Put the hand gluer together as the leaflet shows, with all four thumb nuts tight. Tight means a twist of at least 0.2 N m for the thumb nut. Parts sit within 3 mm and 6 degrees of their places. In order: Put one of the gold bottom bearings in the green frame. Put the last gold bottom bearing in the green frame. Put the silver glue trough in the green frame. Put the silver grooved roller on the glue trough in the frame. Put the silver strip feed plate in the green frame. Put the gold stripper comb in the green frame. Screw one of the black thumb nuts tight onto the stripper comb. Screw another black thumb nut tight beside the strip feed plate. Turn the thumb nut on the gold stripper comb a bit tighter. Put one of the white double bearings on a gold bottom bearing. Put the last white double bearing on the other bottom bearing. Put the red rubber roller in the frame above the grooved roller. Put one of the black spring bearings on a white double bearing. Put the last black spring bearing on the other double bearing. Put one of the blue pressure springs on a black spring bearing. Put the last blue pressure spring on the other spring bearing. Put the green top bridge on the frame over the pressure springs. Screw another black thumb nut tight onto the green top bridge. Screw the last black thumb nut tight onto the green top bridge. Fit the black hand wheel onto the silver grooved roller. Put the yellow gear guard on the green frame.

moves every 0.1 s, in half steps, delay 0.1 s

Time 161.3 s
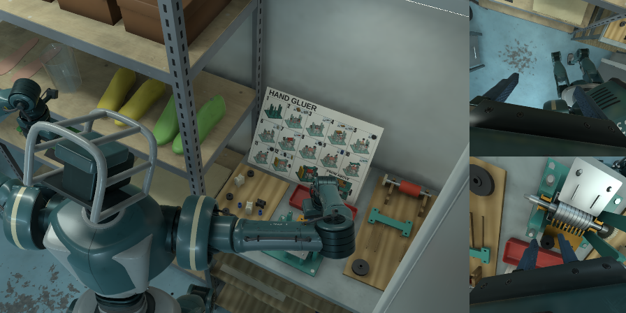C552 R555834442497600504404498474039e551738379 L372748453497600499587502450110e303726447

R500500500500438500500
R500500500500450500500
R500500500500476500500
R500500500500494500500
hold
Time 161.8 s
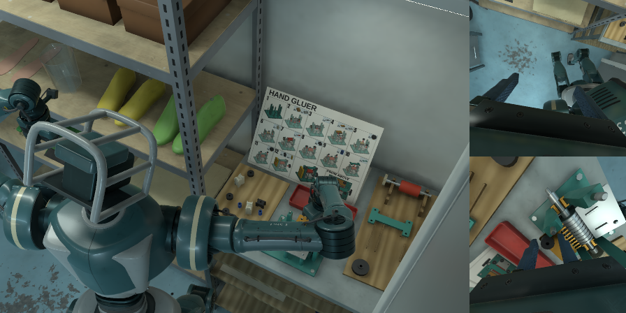C552 R555834441496600503418498442039e551738378 L372748453497600499587502450110e303726447

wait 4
R500500500500500500496
hold
hold
R500500500500500500496
hold
R500500500500500500496
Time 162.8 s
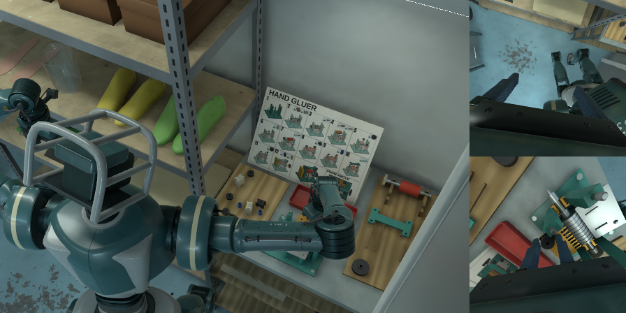C552 R555834441496600503418498442031e551738378 L372748453497600499587502450110e303726447

hold
R500500500500500500496
hold
hold
R498500501500500500496
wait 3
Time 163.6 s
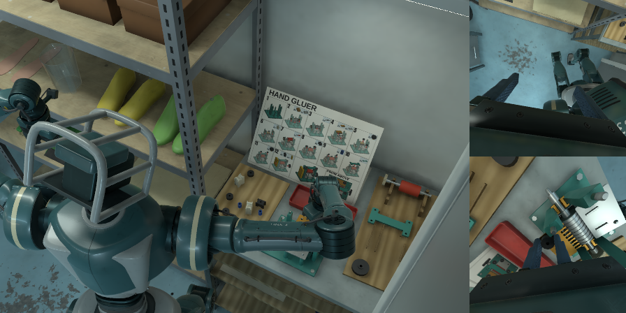C552 R555834441496600503418498442025e551738378 L372748453497600499587502450110e303726447

R500500500
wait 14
R500500500500514500500
R500500500500546500500
R500500500500570500500
R500500500500578500500
R500500500500580500500
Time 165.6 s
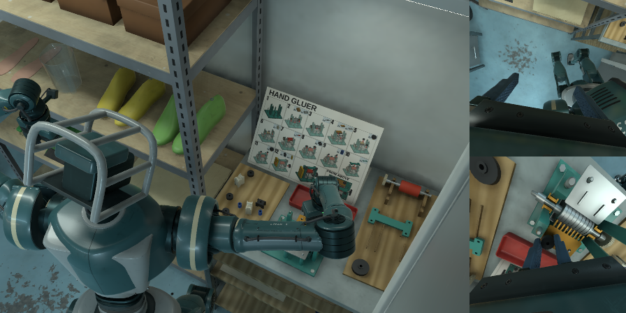C552 R555834443497600504401498484025e551738379 L372748453497600499587502450110e303726447

R500500500500580500500
R500500500501578502500
R500500500503578500500
R500500500500580500500
R500500500500580500500
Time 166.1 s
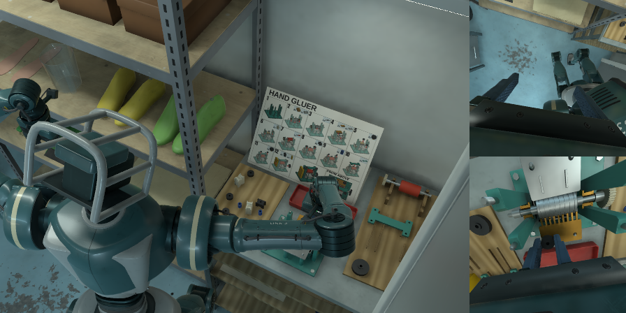C552 R557834445501600506416497555025e551737379 L372748453497600499587502450110e303726447

R500500500500580500500
R500500500500580500500
R500500500500580500500
R500500500500580500500
R500500500500580500500
